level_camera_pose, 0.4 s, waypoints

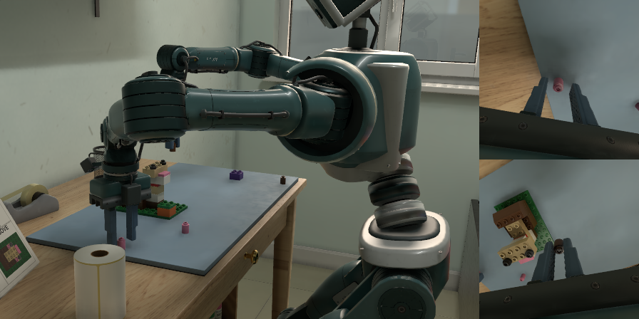R -156 288 1352, 0 100 0, 51 0 86, 15. L -218 411 1030, 0 100 0, 70 0 71, 34. Base. Camera 449, 1 23 97, 100 -4 0
R461572588500600500551500586015 L446603508500600500570500571034 B500500500

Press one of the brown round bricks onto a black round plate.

R452572570499600500545500589000
